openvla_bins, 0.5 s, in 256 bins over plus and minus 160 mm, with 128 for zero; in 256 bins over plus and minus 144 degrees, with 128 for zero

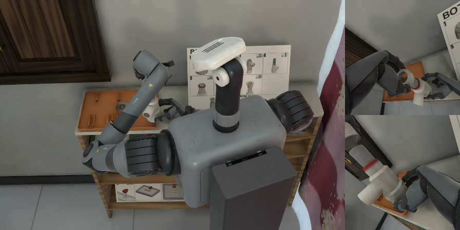R -67 -9 1689, -93 33 18, -14 -75 65, 51, tips 17 12 124, 27 80 125, 6 79 125, -14 42 57. L -95 -128 1551, 7 65 76, 32 70 -63, 41, tips 16 -17 124, 26 -74 124, 6 -74 125, -14 -43 57. Base. Camera 1325, -6 -65 -75

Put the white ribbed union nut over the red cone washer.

128 128 128 128 128 128 95 128 128 128 128 128 128 128 128 128 128 128 128 129 130 130 128 128 128 68 128 128 128 128 128 128 128 128 128 128 128 128 128 128 128
